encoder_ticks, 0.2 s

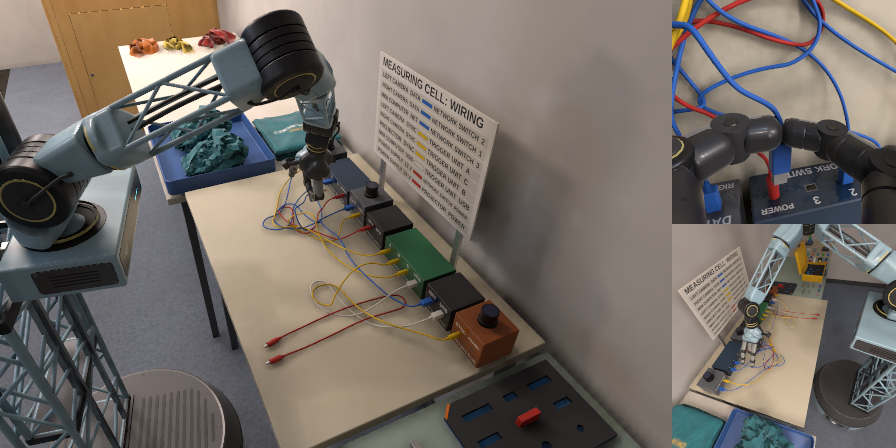R joints 9 62 50 103 -51 39 -32, 624 357 79, -9 21 -97, -12 97 22, 0, tips 0 -13 158, 30 97 175, 0 7 161, -30 97 175. Torso joints 606. Base. Camera 413 -843 909, 19 76 -62, 97 -23 1
2151,2753,2621,3224,1464,2494,1679,0,0,-13,158,30,97,175,0,7,161,-30,97,175,606,0,0,2048

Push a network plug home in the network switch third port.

2146,2763,2625,3209,1469,2506,1668,0,0,-9,156,30,97,175,0,1,158,-30,97,175,606,0,0,2048
